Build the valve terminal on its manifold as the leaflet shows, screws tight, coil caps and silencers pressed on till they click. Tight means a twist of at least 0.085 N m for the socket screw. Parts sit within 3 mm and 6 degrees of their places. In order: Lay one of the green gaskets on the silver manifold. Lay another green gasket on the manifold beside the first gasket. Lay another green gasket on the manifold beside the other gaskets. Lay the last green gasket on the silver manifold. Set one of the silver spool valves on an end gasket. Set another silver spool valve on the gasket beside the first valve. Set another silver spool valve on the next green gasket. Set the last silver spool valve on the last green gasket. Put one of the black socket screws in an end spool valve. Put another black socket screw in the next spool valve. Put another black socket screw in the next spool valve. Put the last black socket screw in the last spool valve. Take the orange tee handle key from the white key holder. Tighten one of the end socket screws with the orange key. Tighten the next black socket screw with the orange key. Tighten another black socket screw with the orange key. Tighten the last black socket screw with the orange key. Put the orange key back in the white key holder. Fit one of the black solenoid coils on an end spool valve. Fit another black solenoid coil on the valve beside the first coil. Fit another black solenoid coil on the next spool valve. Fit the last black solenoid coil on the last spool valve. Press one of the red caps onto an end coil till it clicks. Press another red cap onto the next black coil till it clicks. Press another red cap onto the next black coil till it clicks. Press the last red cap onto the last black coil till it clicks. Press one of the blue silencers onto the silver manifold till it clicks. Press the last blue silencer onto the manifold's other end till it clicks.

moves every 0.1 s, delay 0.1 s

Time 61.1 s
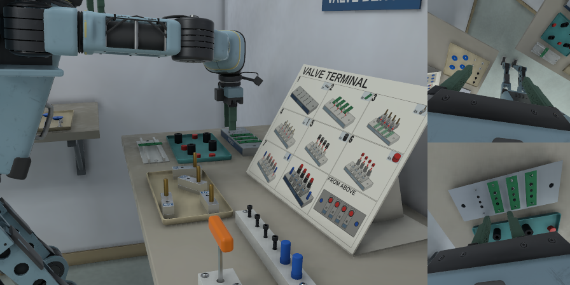C517 R511589572501600500525500403036e490520501 L406507621500600500550500413110e332460644

R443499487
R442497487
R442497486
R442497485500500501503
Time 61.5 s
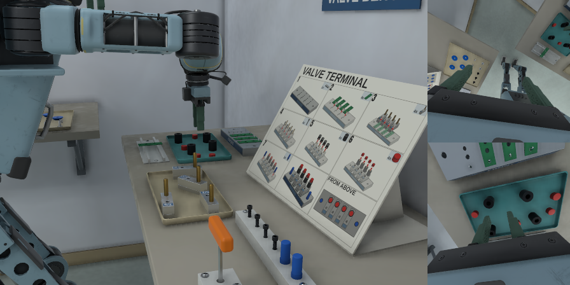C517 R487588567501600500525500403036e493518492 L406507621500600500550500413110e332460644

R442498485
R446499487499500501497e499497505
R452500489
R464504492
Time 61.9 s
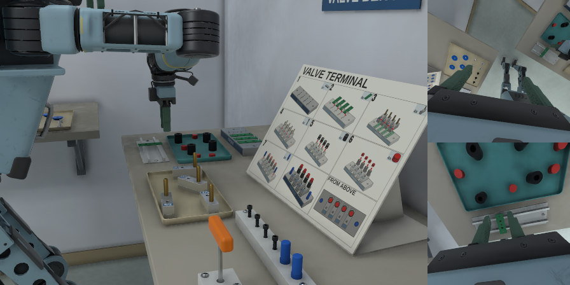C517 R464587561500600500525500403036e493517491 L406507621500600500550500413110e332460644

R477510495500500500500
R488509497
hold
hold
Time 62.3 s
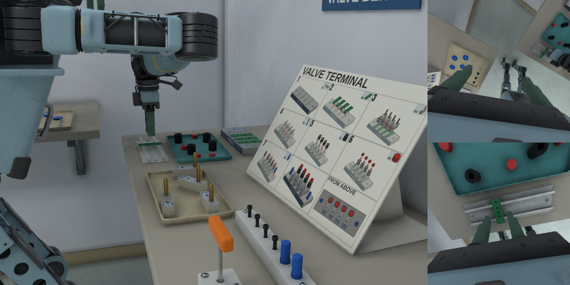C517 R455590559500600500525500403036e492518494 L406507621500600500550500413110e332460644

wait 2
R500509500
R499517500
R499519501
R500516501
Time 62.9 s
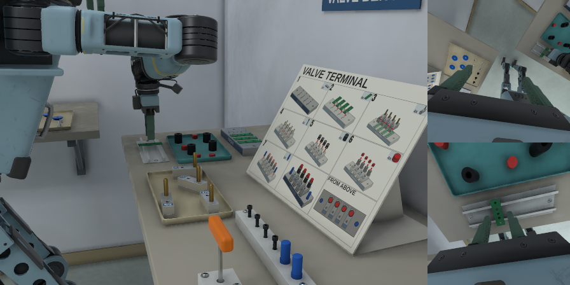C517 R454594559500600500525500403036e492521494 L406507621500600500550500413110e332460644

R500511500
R500506500
hold
hold
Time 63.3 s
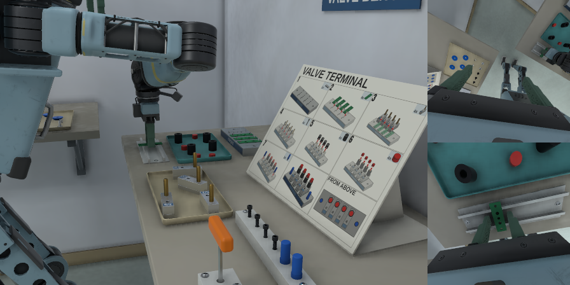C517 R454599559500600500525500403036e491524495 L406507621500600500550500413110e332460644

R500500500500500500477
hold
hold
hold
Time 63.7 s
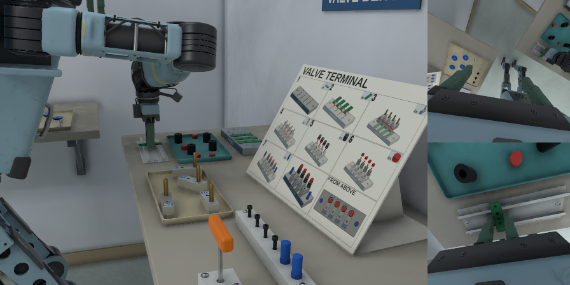C517 R454599559500600500525500403021e491524495 L406507621500600500550500413110e332460644

hold
hold
R501483501
R506468503
R525470510
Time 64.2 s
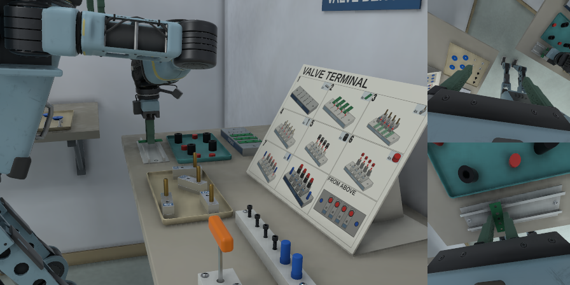C517 R455594560500600500525500403021e491522494 L406507621500600500550500413110e332460644

R546483518
R557492523
R559498523e499496506
R559501523
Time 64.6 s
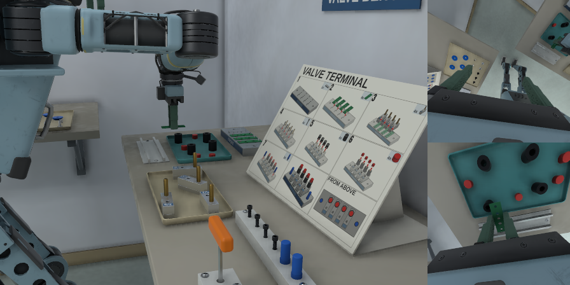C517 R474587567500600500525500403021e492517493 L406507621500600500550500413110e332460644

R561501523
R560500522
R557500521
R549501518
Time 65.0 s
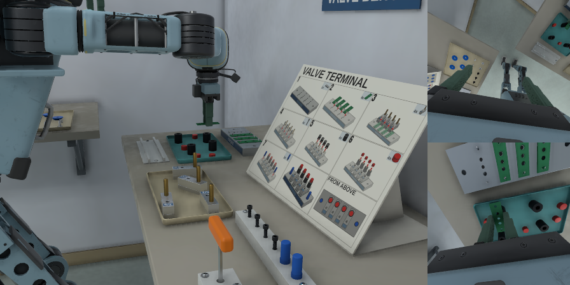C517 R500587576499600500525500403021e490518500 L406507621500600500550500413110e332460644

R541502516
R535504514
R527509511
R519512507
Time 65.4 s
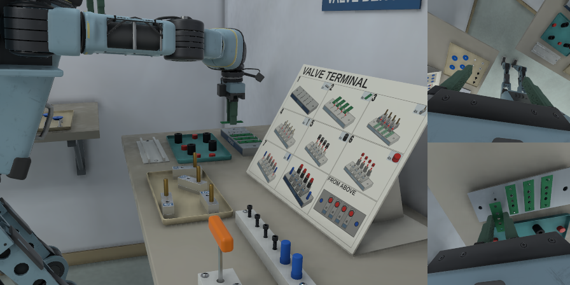C517 R517589582499600500525500403021e484521513 L406507621500600500550500413110e332460644

R509509504
hold
hold
hold
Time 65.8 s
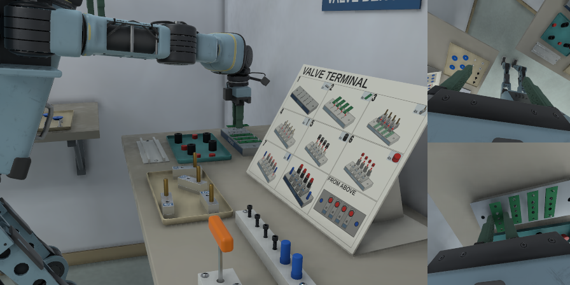C517 R520592584500600500526500403021e479524520 L406507621500600500550500413110e333460644

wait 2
R500502499
R500505498
R500507499
R500506500
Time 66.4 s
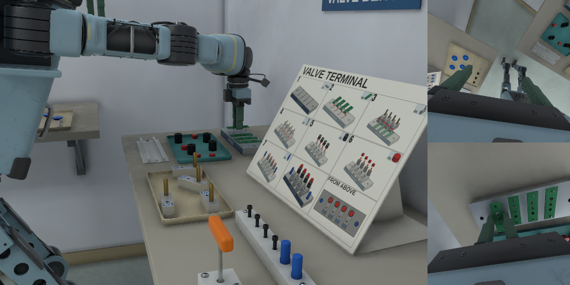C517 R521593583500600500525500403021e479524520 L406507621500600500550500413110e332460644

R500506501
R500506500
R499504500
hold
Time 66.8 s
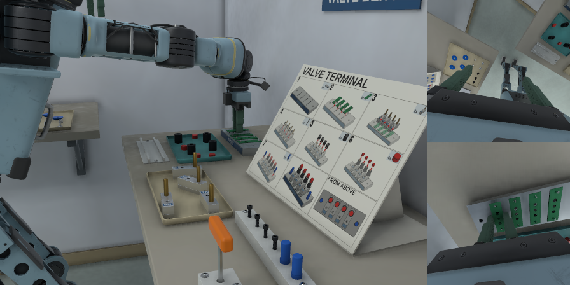C517 R521595584500600500525500403021e478526521 L406507621500600500550500413110e332460644

hold
R500500500500500500515
R500500500500500500511
hold
hold
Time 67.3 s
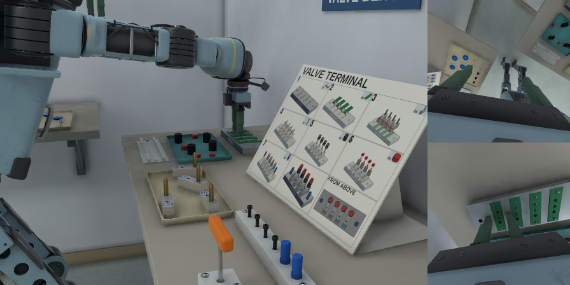C517 R521595584500600500525500403032e478526521 L406507621500600500550500413110e332460644

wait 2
R499483497
R497468492
R495468483
R490479474500501501500
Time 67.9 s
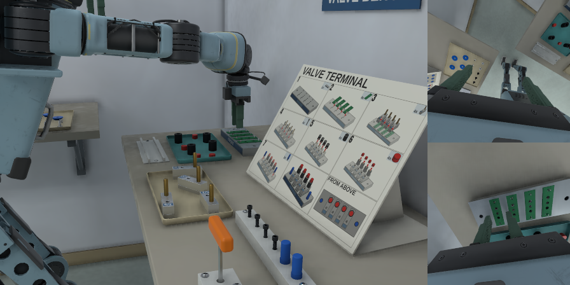C517 R520589582501600500525500403032e482522516 L406507622500600500550500413110e332460644

R488483470500502501504
R485487464
R481493455500501500500
R479498448500502501500
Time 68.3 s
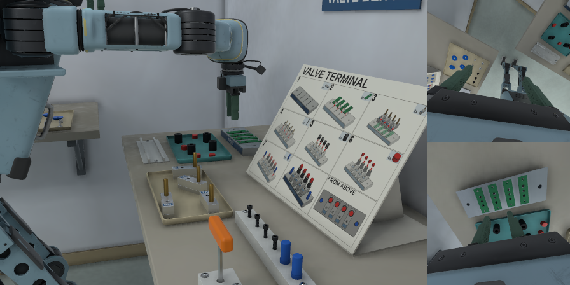C517 R515581570500600500524500403036e491516497 L406507621500600500550500413110e332460644

R479500444500502501500e508492439
R479500442499502501500
R477499442499502501500
R476501442499503501503
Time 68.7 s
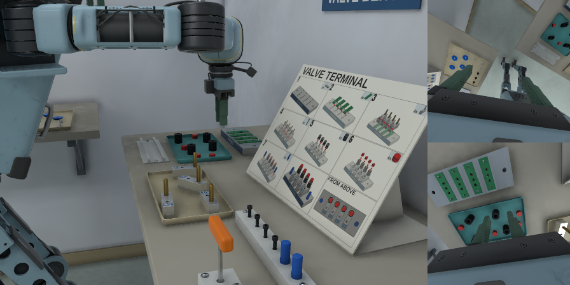C517 R506580546501600500521500402036e495512471 L406507621500600500550500413110e332460644

R477501443
R477501443500502501496
R479500444500502501500
R480501445
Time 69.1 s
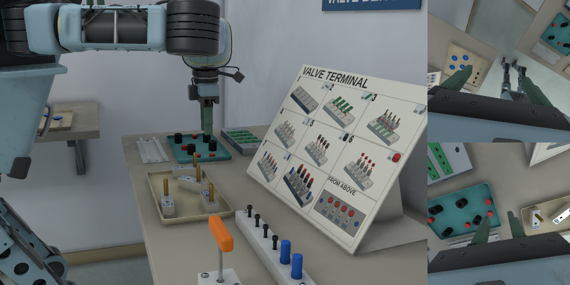C517 R496580522500600500518500402035e491513446 L406507621500600500550500413110e332460644

R481502448499502500500
R483505456
R488509470
R494510484500501501500
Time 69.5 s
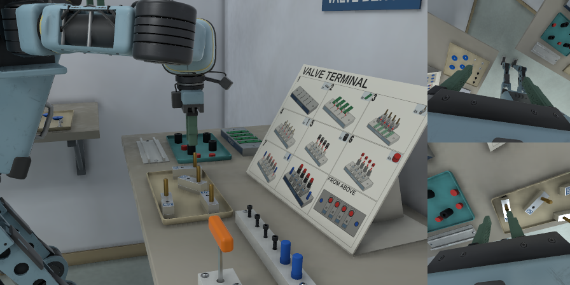C517 R487581501501600500516500401035e481514425 L406507621500600500550500413110e332460644

R499506494
hold
hold
hold
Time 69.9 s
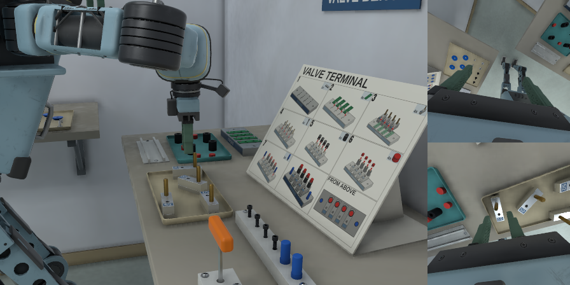C517 R486584496500600500515500401035e478515421 L406507621500600500550500413110e332460644

hold
R499513501e503500504
R499527501
R499532500500501500500
R498529500
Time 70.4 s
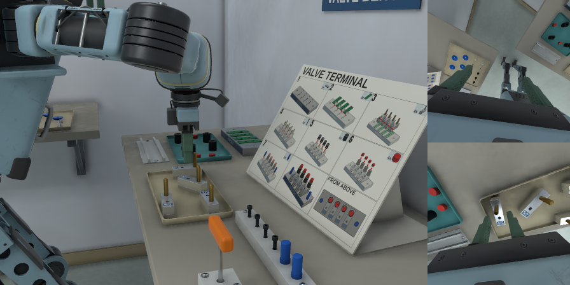C517 R485591497500600500515500401035e479515422 L406507621500600500550500413110e333461644

R498519500
R499508501
hold
R500500500
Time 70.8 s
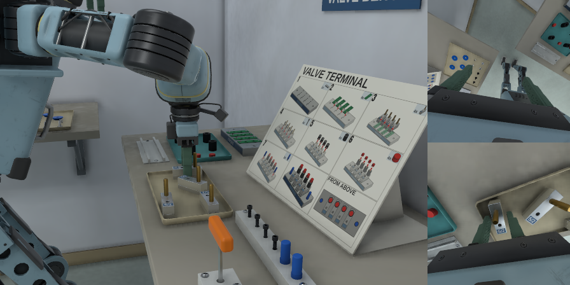C517 R485598497500600500514500401035e480518424 L406507621500600500550500413110e332460644

R500500500500500500476
hold
R500500500
hold
hold
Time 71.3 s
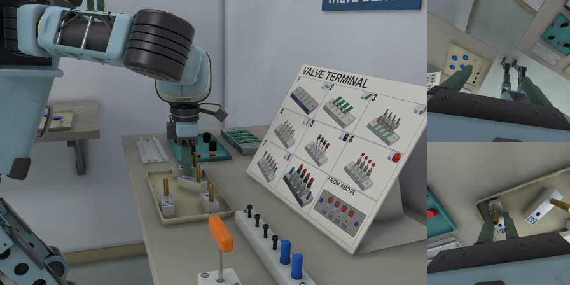C517 R485598497500600500514500401022e480518424 L406507621500600500550500413110e332460644

hold
R500484500
R501468502
R505457513
R510457525499499500500
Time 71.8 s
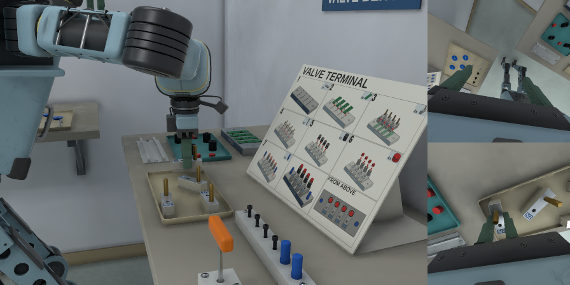C517 R485591497500600500514500401022e479516423 L406507621500600500550500413110e333460644

R517469539499498500500e522485536
R521485549500498500500e525489548
R523495554500498500500
R522499555500498500500
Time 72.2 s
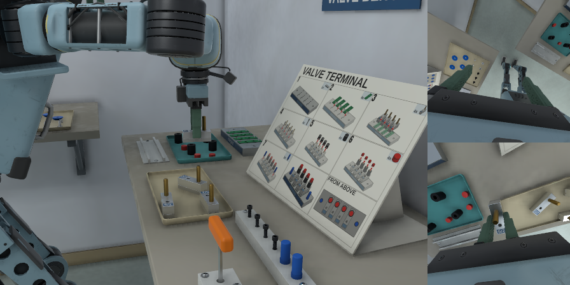C517 R492578512500600500516500401022e487511436 L406507621500600500550500413110e332460644

R522499555501498499500
R521499555501498499500
R521500556501497499500
R522500557e503500558
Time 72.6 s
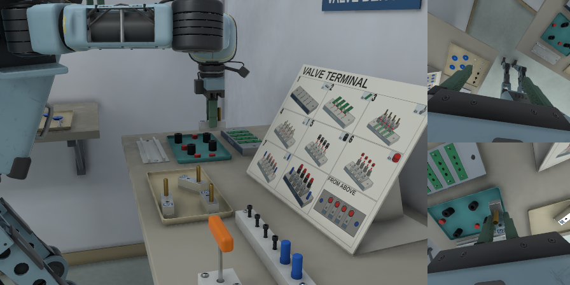C517 R501578536500600499519500402022e494512460 L406507621500600500550500413110e333460644

R523500556500498500500e498500559
R523498554500498499500
R521499553501498499500
R519503551501498499500
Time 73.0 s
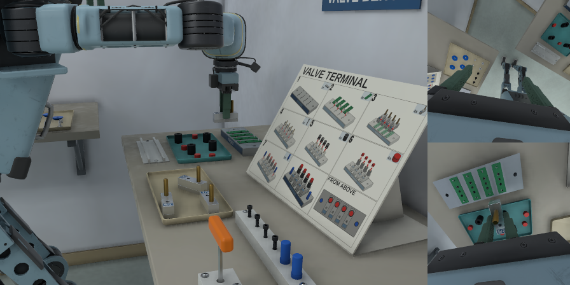C517 R511577560499600499522499402022e494512486 L406507621500600500550500413110e332460644

R516508544500498499500
R515513536500498499500
R512517525
R508521514
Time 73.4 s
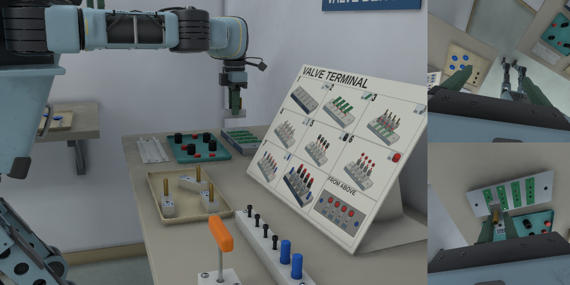C517 R518580579499600499525500403022e486516510 L406507621500600500550500413110e332460644

R504518505
R502509501
hold
hold
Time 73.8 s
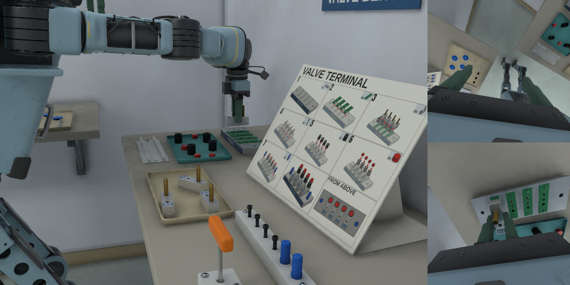C517 R520587583500600500525500403022e481521517 L406507621500600500550500413110e332460644

hold
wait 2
R501504501
R501508502
R501510502
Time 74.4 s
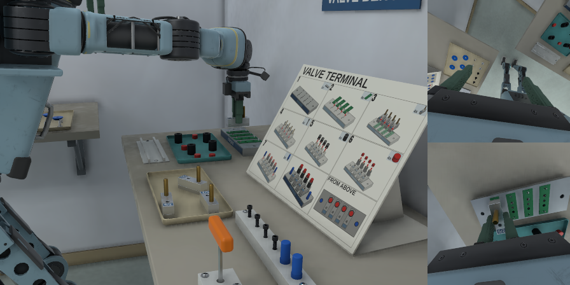C517 R520588583500600500525500403022e481521517 L406507621500600500550500413110e332460644

R501508501
R501507500
R501505500
R500504501
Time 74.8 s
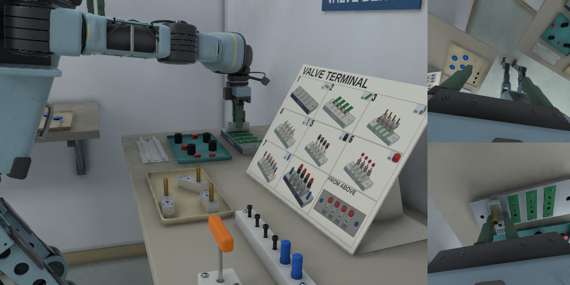C517 R520591583500600500525500403022e479523520 L406507621500600500550500413110e332460644

R501504501
R501502501
hold
hold
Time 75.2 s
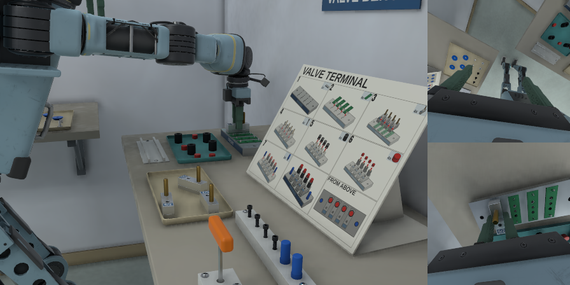C517 R520592584500600499525500403022e478524521 L406507621500600500550500413110e332460644

R500500500
hold
hold
hold
R501500500500500500514
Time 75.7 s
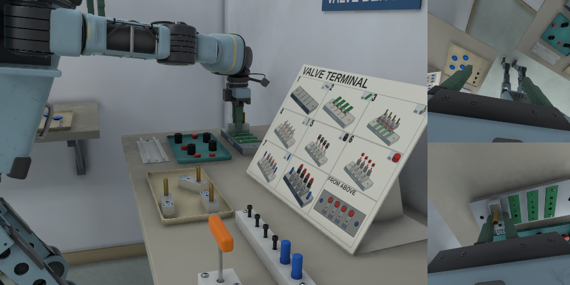C517 R520592584500600500525500403022e479524520 L406507621500600500550500413110e332460644

R501500500500500500508
hold
hold
R500500500
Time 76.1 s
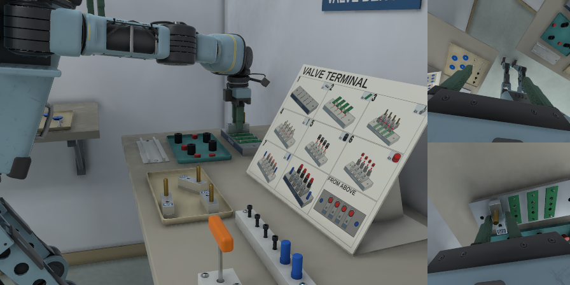C517 R520592584500600500525500403030e479524520 L406507621500600500550500413110e332460644

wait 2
R500482500
R501465499
R499462489501503500500
R494471478500507500500
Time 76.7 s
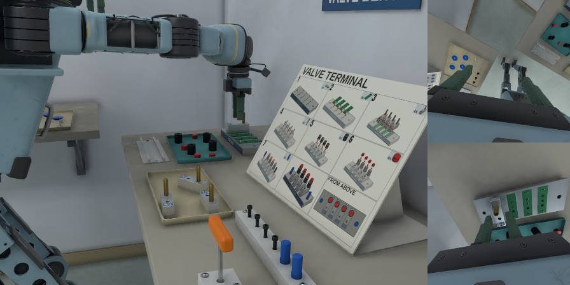C517 R521583583500600500525500403030e481520518 L406507621500600500550500413110e332460644

R492478469500509500504
R488487461500510501500
R485494454500510501500
R484498447500512501500
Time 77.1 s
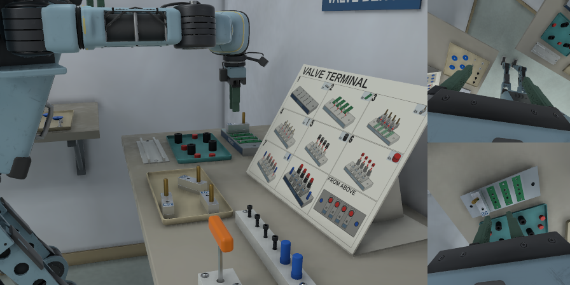C517 R516575569501600500512500401034e491513499 L406507621500600500550500413110e332460644

R483501441500514501500
R482502440500515501500
R481502442499515501500
R482501442499516501500
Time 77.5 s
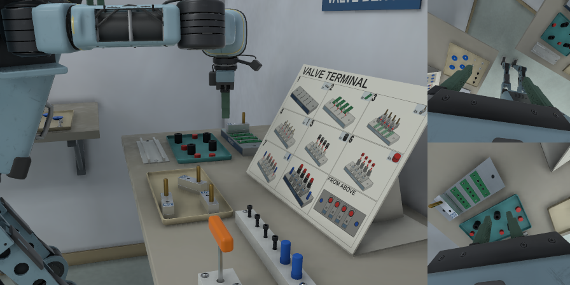C517 R509575545501600501492501400034e495511472 L406507621500600500550500413110e332460644

R483501441499516501500e491496441
R484501440500515501500
R484500440500515501504
R484499440499515501500
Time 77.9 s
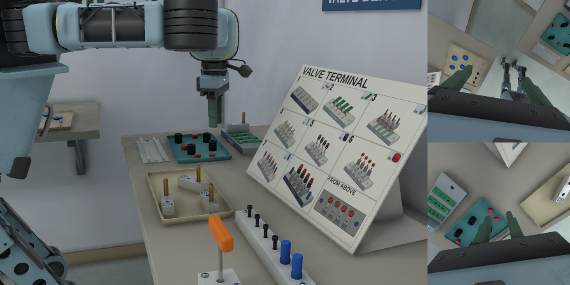C517 R502575520500600501469501405034e491510447 L406507621500600500550500413110e332460644

R485499440499515500500
R485499440500515500500
R484501441500514501500
R484505445499514501500
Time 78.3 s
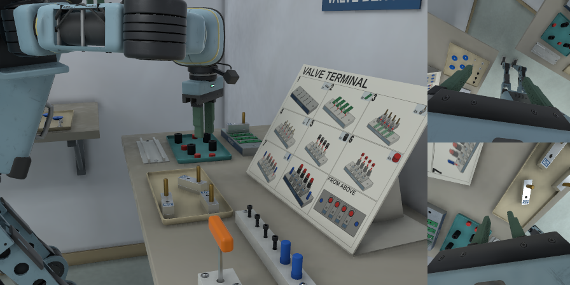C517 R495574494501600501449501414038e479512422 L406507621500600500550500413110e332460644

R485510452499514501503
R490517468499509500500
R496522483499504500497
R499516494
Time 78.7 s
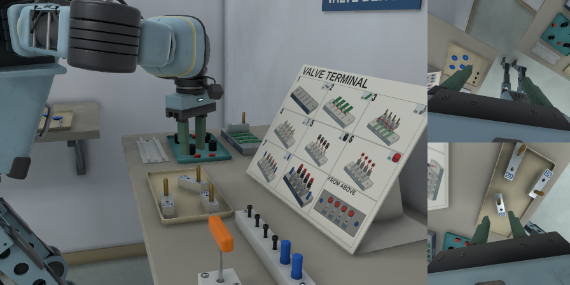C517 R489580477500600500436500423039e463514406 L406507621500600500550500413110e332460644

hold
R500501500
hold
hold
